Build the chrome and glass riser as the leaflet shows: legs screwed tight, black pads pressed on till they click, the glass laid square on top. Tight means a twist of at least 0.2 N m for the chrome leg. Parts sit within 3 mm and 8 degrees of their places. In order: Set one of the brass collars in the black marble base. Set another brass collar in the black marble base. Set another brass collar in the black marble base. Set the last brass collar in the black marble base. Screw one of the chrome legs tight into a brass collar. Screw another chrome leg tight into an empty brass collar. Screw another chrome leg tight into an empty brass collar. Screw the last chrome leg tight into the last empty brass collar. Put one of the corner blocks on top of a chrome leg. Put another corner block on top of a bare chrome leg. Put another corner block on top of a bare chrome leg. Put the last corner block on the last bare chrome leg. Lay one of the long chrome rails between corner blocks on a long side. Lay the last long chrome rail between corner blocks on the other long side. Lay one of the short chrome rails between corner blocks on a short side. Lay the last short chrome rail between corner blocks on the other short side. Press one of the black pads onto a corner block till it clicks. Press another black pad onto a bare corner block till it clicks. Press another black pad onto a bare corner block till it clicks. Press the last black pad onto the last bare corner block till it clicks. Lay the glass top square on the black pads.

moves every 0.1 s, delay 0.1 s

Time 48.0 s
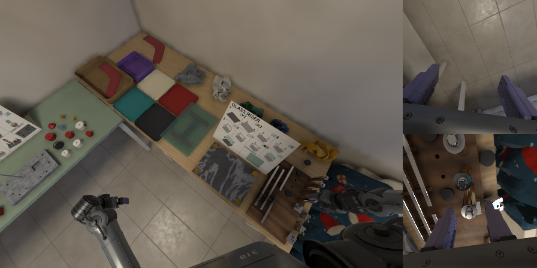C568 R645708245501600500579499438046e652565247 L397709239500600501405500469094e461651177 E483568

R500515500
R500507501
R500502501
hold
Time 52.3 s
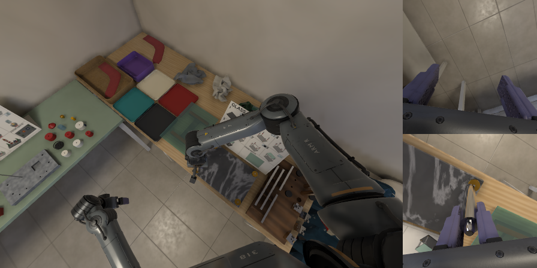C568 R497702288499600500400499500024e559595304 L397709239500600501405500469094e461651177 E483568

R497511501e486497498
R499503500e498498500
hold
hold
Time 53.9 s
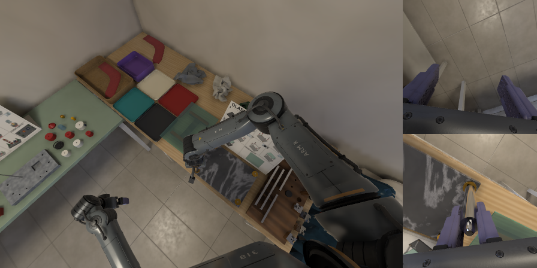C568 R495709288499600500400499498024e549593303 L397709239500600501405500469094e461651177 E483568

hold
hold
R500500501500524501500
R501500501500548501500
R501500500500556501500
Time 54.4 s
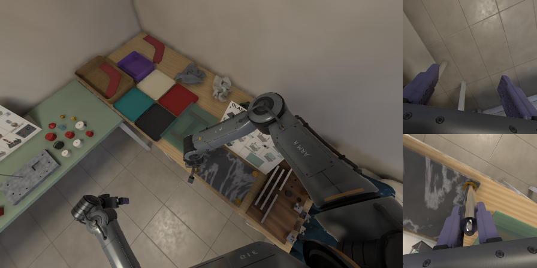C568 R496709288499600500403499522024e552596302 L397709239500600501405500469094e461651177 E483568

R501500500500556501500
R501500500500557501500
R501500500500557501500
R501500500500557501500
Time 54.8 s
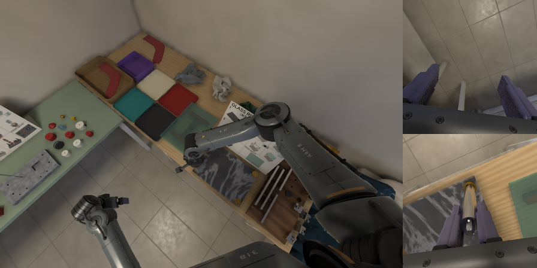C568 R496709288499600501444499583024e557602301 L397709239500600501405500469094e461651177 E483568

R501500500500557501500
R501500500500557501500
R501500500501556501500
R500500500501557501500
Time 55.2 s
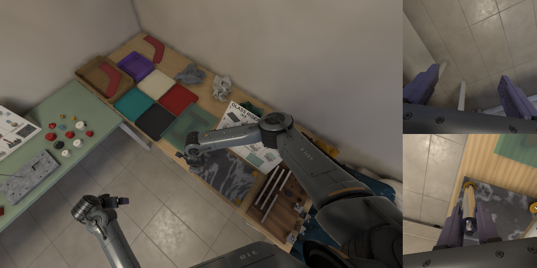C568 R496709287500600501537499593024e563612296 L396709239500600501405500469094e461651177 E483568

R500500500501557501500
R500501500501557500500
R500501500501557500500
R500501500501556500500
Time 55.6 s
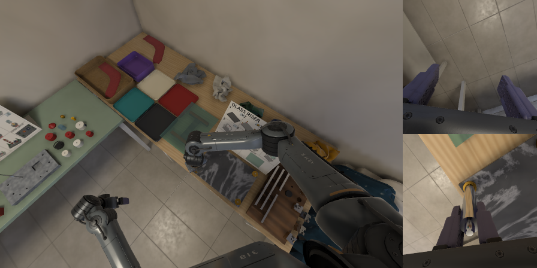C568 R496709287501600501591499542024e565617293 L397709239500600501405500469094e461651177 E483568

R500500500501557500500e502506496
R500501501500557500500e501503498
R500501501500557500500e500501499
R501501501501557500500e500500500
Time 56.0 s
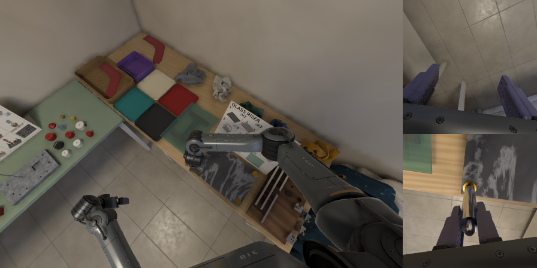C568 R495709287501600500591499458024e566621290 L397709239500600501405500469094e461651177 E483568

R501501501500556500500e500502499
R501501502500556500500e500501499
R501502502500557500500e500502498
R501502502500557500500e500501500
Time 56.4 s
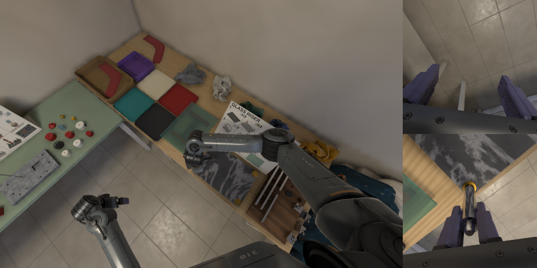C568 R495710287501600499517499401024e566622289 L396709239500600501405500469094e461651177 E483568

R502502502500557500500e501502499
R502502502500557500500e501501499
R502502502500557500500e500499501
R503501502500557500500e501502498
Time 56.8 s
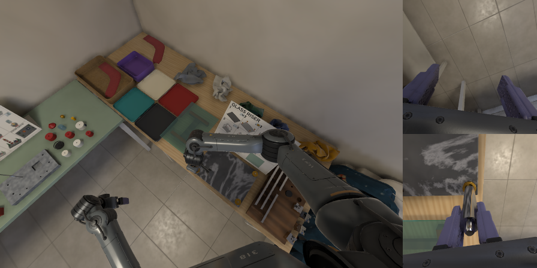C568 R495709288500600499436499423024e566622290 L397709239500600501405500469094e461651177 E483568

R503501502500557500500
R502501502500556500500
R502501501500553500514
R501501501500537500500e502520480
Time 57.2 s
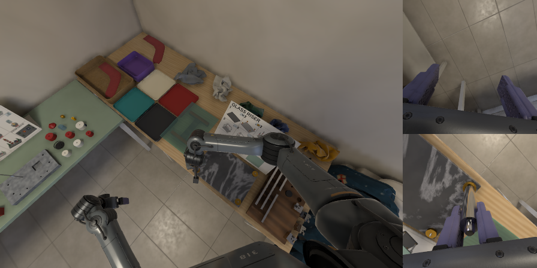C568 R495710288499600499400499498024e567627285 L397709239500600501405500469094e461651177 E483568

R501501501500518500500e501523476
R501501501500507500500
hold
hold
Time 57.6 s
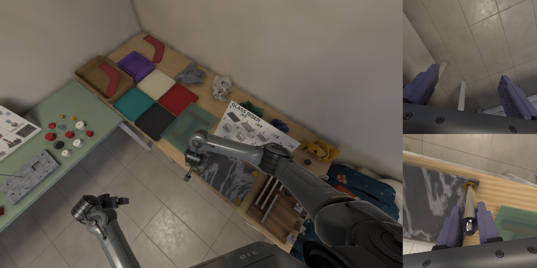C568 R496709288499600500403499524032e567632279 L397709239500600501405500469094e461651177 E483568

hold
hold
hold
hold
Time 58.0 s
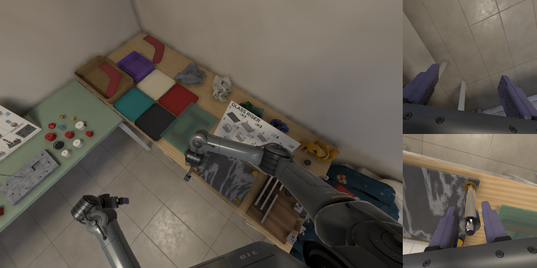C568 R496710288499600500403499524038e568632279 L397709239500600501405500469094e461651177 E483568

R500500499500477500500
R500500499500453500500e500488514
R500499500500445500500e498475526
R500499500500445500500e495467531
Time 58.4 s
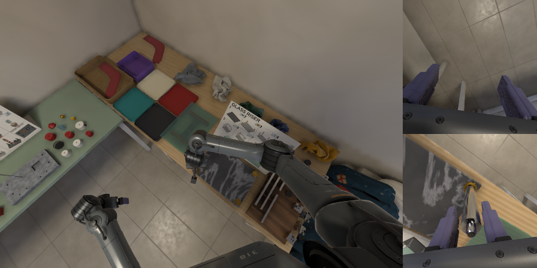C568 R496710288499600499402499479038e568630282 L397709239500600501405500469094e461651177 E483568

R500500500500446500500
R500500499499446500500e494481515
R500500498499445500500
R500499500500445500500
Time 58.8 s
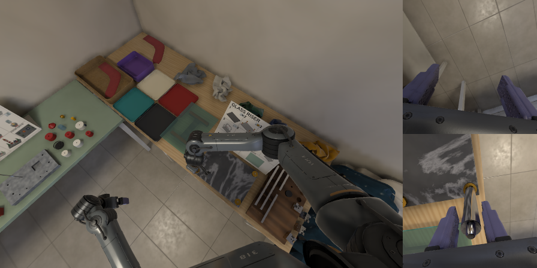C568 R496710288500600499459499409038e565617293 L397709239500600501405500469094e461651177 E483568

R500500500500445500500
R500500500500445500500
R500500500500445500500e491483510
R499500500500445500500
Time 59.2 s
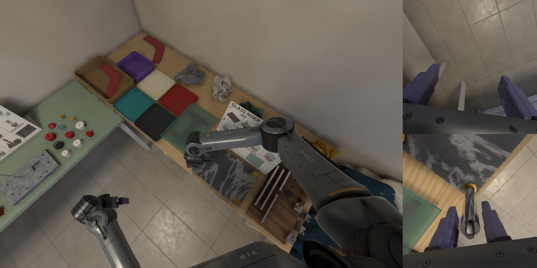C568 R496710288501600499530499405038e563613296 L397709239500600501405500469094e461651177 E483568

R499500501500445500500e493487507
R500500500500445500500
R501500500500445500500
R500499500500445500500
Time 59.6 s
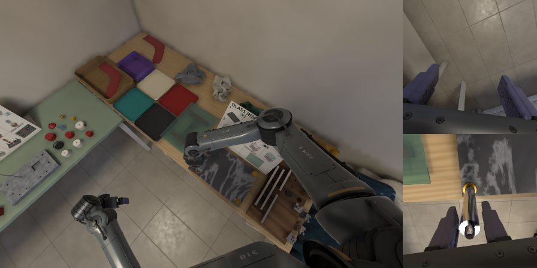C568 R496710287501600500591499459038e559606299 L397709239500600501405500469094e461651177 E483568

R500499500500445500500
R500500501500445500500e487481506
R500500500500445500500
R500500500500445500500
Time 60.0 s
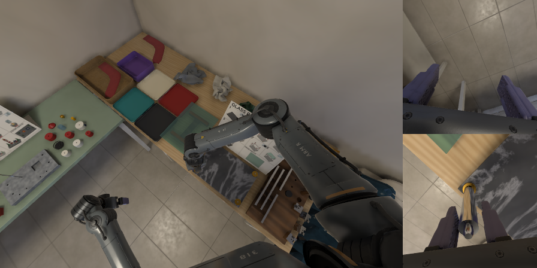C568 R496710288501600501587499550038e553596302 L397709239500600501405500469094e461651177 E483568

R500500500500445500500
R501499500500445500500e493488502
R500499500500445500500e499498500
R501500500500445500500e500499500
